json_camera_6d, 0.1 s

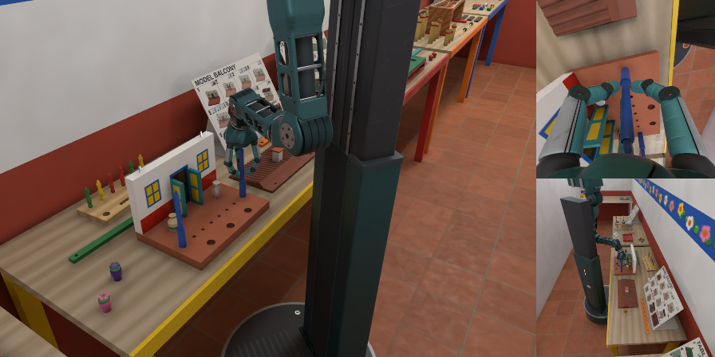R -76 -26 1280, 1 86 51, 26 49 -83, 20, tips 0 -18 152, 16 9 152, -16 9 153. Base. Camera 774, 0 -85 -53
{"arm": {"position": [-0.076, -0.026, 1.280], "rotation": [0.965, -0.140, 0.222, 0.263, 0.495, -0.829], "gripper": 0.020, "thumb": [0.000, -0.018, 0.152], "index": [0.016, 0.009, 0.152], "middle": [-0.016, 0.009, 0.153]}, "base": [0.000, 0.000, 0.000]}

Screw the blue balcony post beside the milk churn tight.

{"arm": {"position": [-0.076, -0.025, 1.280], "rotation": [0.966, -0.138, 0.221, 0.260, 0.495, -0.829], "gripper": 0.017, "thumb": [0.000, -0.015, 0.152], "index": [0.014, 0.008, 0.152], "middle": [-0.013, 0.007, 0.153]}, "base": [0.000, 0.000, 0.000]}
